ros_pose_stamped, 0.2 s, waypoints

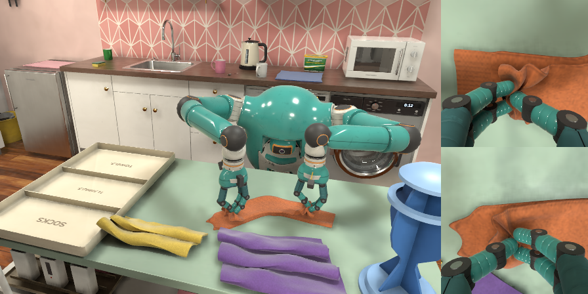R 620 -94 833, -2 1 -100, -72 69 2, 0, tips 0 -5 142, 12 7 145, -12 5 144. L 536 131 834, -1 2 -100, -12 -99 -2, 0, tips 0 4 141, 12 -8 145, -12 -8 145. Base. Camera 1424 94 1408, -88 -25 -41, -28 96 1
right_pose: {position: {x: 0.6201, y: -0.0936, z: 0.8330}, orientation: {x: 0.391, y: -0.920, z: -0.009, w: 0.006}}
right_gripper: {position: 0.0000}
right_thumb: {thumb_x: 0.0000, thumb_y: -0.0049, thumb_z: 0.1418}
right_index: {index_x: 0.0115, index_y: 0.0069, index_z: 0.1450}
right_middle: {middle_x: -0.0115, middle_y: 0.0055, middle_z: 0.1445}
left_pose: {position: {x: 0.5362, y: 0.1309, z: 0.8345}, orientation: {x: -0.998, y: 0.060, z: 0.004, w: 0.011}}
left_gripper: {position: 0.0000}
left_thumb: {thumb_x: 0.0000, thumb_y: 0.0036, thumb_z: 0.1414}
left_index: {index_x: 0.0115, index_y: -0.0081, index_z: 0.1449}
left_middle: {middle_x: -0.0115, middle_y: -0.0077, middle_z: 0.1449}
base: {forward: 0.0000, left: 0.0000, turn_left: 0.000}

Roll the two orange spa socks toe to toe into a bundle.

right_pose: {position: {x: 0.6229, y: -0.0940, z: 0.8256}, orientation: {x: 0.389, y: -0.921, z: -0.009, w: 0.005}}
right_thumb: {thumb_x: 0.0000, thumb_y: 0.0119, thumb_z: 0.1319}
right_index: {index_x: 0.0115, index_y: -0.0087, index_z: 0.1374}
right_middle: {middle_x: -0.0115, middle_y: -0.0091, middle_z: 0.1372}
left_pose: {position: {x: 0.5396, y: 0.1310, z: 0.8256}, orientation: {x: -0.998, y: 0.060, z: 0.003, w: 0.011}}
left_thumb: {thumb_x: 0.0000, thumb_y: -0.0123, thumb_z: 0.1322}
left_index: {index_x: 0.0115, index_y: 0.0073, index_z: 0.1375}
left_middle: {middle_x: -0.0115, middle_y: 0.0074, middle_z: 0.1375}
